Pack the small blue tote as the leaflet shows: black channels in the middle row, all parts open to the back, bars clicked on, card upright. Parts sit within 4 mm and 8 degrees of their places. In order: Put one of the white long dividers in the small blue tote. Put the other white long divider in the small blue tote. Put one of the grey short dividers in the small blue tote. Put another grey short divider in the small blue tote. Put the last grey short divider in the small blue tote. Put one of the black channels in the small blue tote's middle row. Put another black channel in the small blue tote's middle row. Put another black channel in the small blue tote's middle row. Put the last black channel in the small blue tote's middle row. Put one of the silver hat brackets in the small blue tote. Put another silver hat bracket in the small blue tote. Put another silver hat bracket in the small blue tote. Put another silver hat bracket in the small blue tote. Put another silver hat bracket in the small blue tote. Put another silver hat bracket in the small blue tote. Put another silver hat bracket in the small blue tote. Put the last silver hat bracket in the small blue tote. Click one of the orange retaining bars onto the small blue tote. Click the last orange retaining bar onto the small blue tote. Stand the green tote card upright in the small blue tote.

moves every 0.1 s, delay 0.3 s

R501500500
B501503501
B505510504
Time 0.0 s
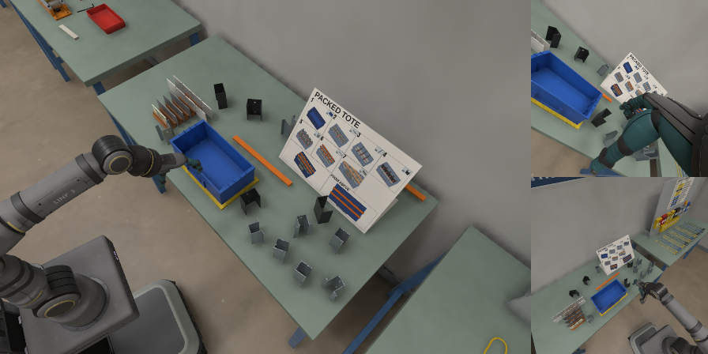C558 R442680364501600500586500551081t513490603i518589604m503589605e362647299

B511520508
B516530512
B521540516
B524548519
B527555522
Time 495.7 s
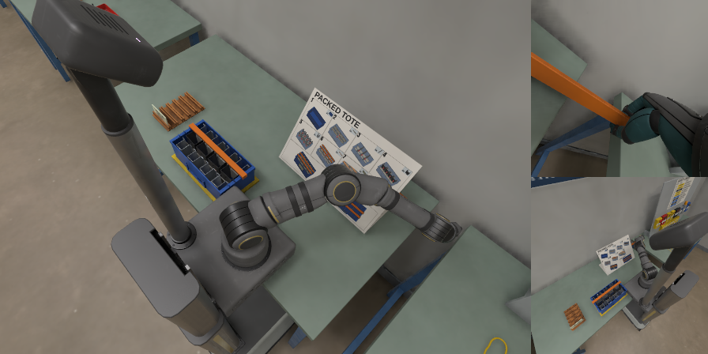C558 R643750347511599495594491533000t512538603i517544605m504542604e544674354

R500500493499502500500
R499500493499502500500
R499499493500502500500
R500499493500502499500
R500500493500502499500
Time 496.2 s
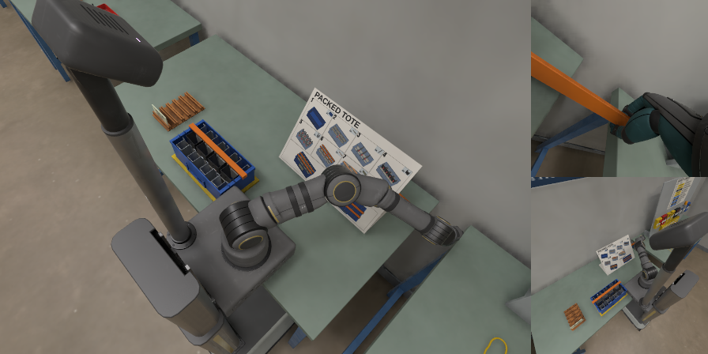C558 R643750344511599494595491530000t512538603i517544605m504542604e545675354

R500500494500502500500
R499500494500502500500
hold
hold
hold
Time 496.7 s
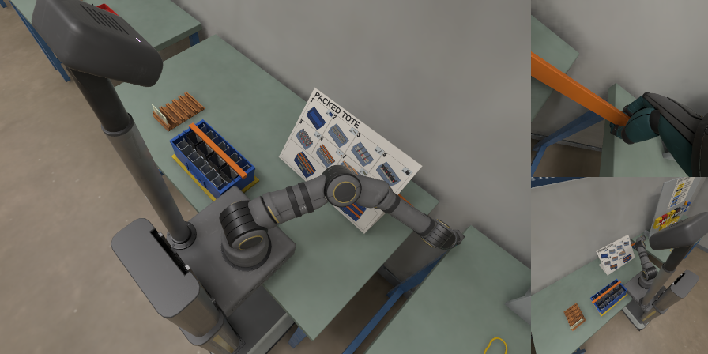C558 R643750341511599493596491527000t512538603i517544605m504542604e545674353

hold
R500500498
R501500496499501500500
R501500494
R501499493
R501499493500501500500
R501499493
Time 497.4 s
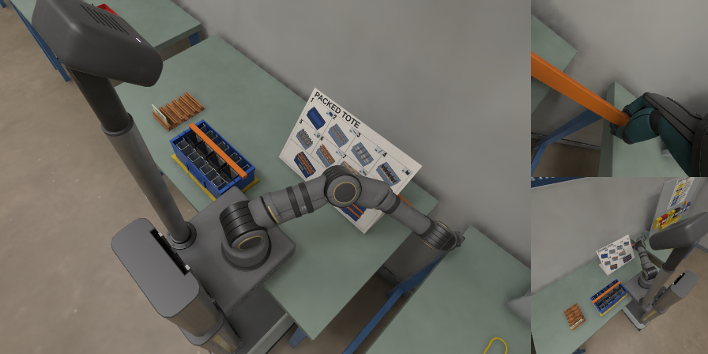C558 R643750340511599493596491526000t512538603i517544605m504542604e545674353

R501500493
R501500492
R501500492500501500500
R501500492
R501500493
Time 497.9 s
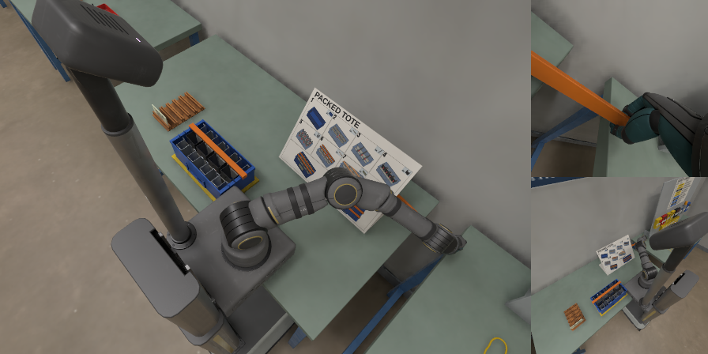C558 R643750337511599492596491525000t512538603i517544605m504542604e545675352

R501500493
R501500493
R501500493499501500500
R501499494
R501499494
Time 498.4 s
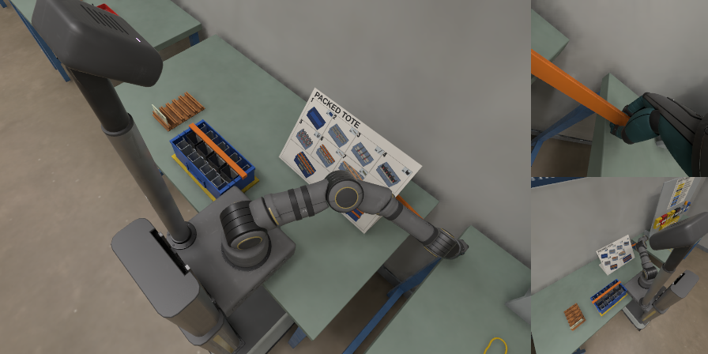C558 R644750333511599492597491524000t512538603i517544605m504542604e546675350

R501499493500501500500
R501500493
R500500493500501500500
R500500493
R500500493500501500500
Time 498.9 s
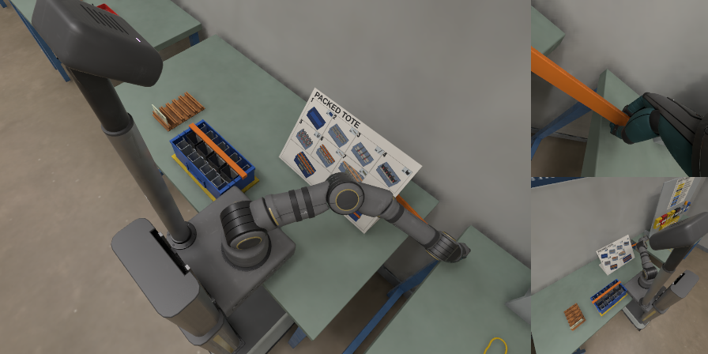C558 R644750330511599491597491523000t512538603i517544605m504542604e546676349

R501499493
R500499493500501500500
R500499493
R500499493500501500500
R500499494
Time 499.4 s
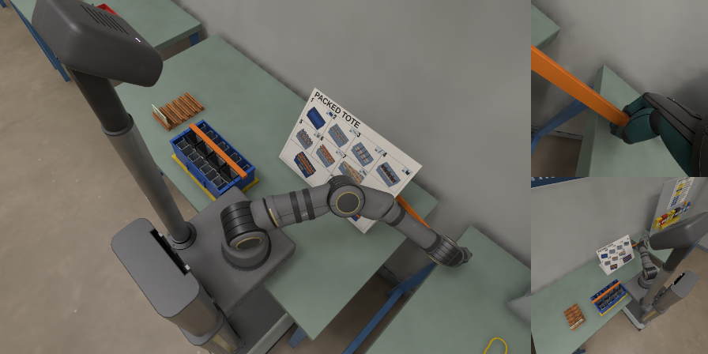C558 R644751327511599491597491522000t512538603i517544605m504542604e547676347

R499499494500502500500
R499500494
R499500493
R500499493499501500500
R501499493
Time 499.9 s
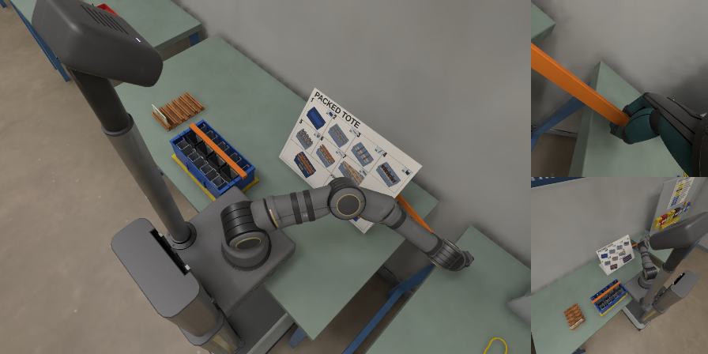C558 R644750324511599491598491520000t512538603i517544605m504542604e547676346

R501499494500502500500
R499499494
R498499494
R498499493500501500500
R499500493
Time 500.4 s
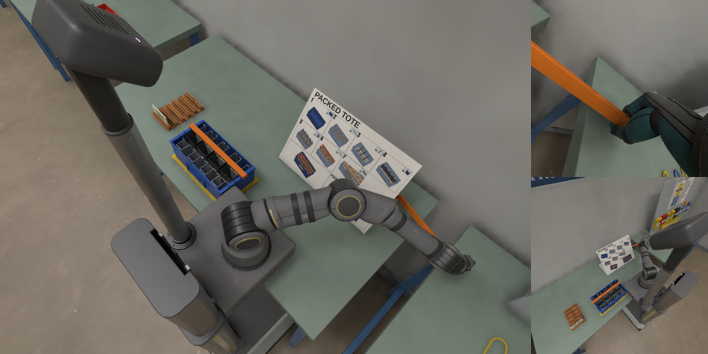C558 R644750321510599490598492518000t512538603i517544605m504542604e547676345

R499500493500502500500
R499500493
R499499492500502500500
R499499492
R499500493
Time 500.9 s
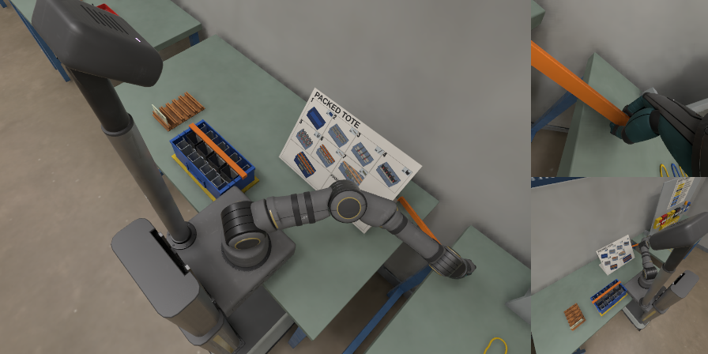C558 R644750318510599491598491517000t512538603i517544605m504542604e547676344

R499500494500501500500
R499500494
hold
R499499498500501500500
hold
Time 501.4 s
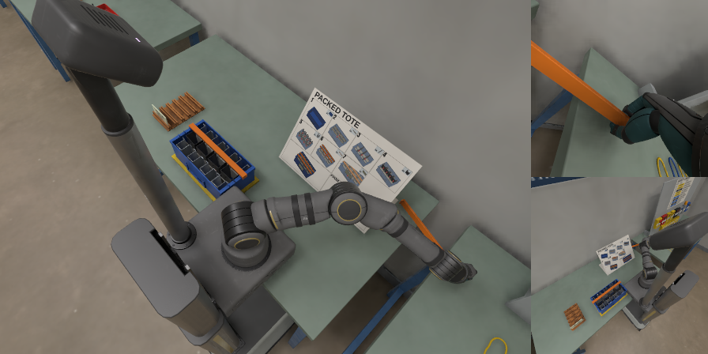C558 R643750315510599491599491515000t512538603i517544605m504542604e547676342

R500499500
hold
hold
R498500499
R496500498500501500500e499498504
R494499497500502500500e498496505
